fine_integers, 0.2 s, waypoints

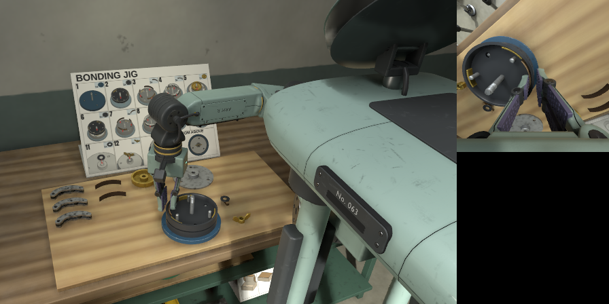R 516 233 74, 0 -1 -100, 51 86 -1, 13. Base. Camera -271 462 726, 77 -37 -52, -39 -92 8
51632,23335,7353,-8280,-30294,87,1325,0,0,0

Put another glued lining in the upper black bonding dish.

51628,23251,7355,-8282,-30294,86,1328,-10,9,0
